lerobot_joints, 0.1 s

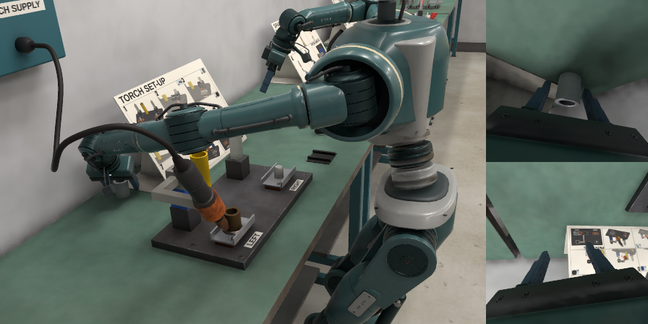R joints 119 72 -111 128 -96 71 -137, 428 -259 1045, 41 11 -91, -26 97 0, 69. L joints 81 26 -102 37 132 -58 -71, 664 199 883, 21 -53 -82, 93 37 0, 61. Torso joints 408. Base. Camera -143 1070 1460, 41 -81 -42, -90 -42 -7
{"right_j1.pos": 118.5, "right_j2.pos": 71.5, "right_j3.pos": -111.0, "right_j4.pos": 128.4, "right_j5.pos": -96.1, "right_j6.pos": 70.6, "right_j7.pos": -137.0, "right_grip.pos": 63, "left_j1.pos": 80.9, "left_j2.pos": 25.9, "left_j3.pos": -101.8, "left_j4.pos": 37.5, "left_j5.pos": 132.0, "left_j6.pos": -58.4, "left_j7.pos": -71.4, "left_grip.pos": 55, "t1.pos": 408.4, "forward.pos": 0.0, "left.pos": 0.0, "turn_left.pos": 0.0}

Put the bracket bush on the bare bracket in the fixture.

{"right_j1.pos": 118.5, "right_j2.pos": 71.5, "right_j3.pos": -111.0, "right_j4.pos": 128.4, "right_j5.pos": -96.1, "right_j6.pos": 70.6, "right_j7.pos": -137.0, "right_grip.pos": 63, "left_j1.pos": 80.7, "left_j2.pos": 25.6, "left_j3.pos": -101.7, "left_j4.pos": 36.9, "left_j5.pos": 131.9, "left_j6.pos": -58.4, "left_j7.pos": -71.6, "left_grip.pos": 55, "t1.pos": 408.5, "forward.pos": 0.2, "left.pos": 0.0, "turn_left.pos": 0.0}
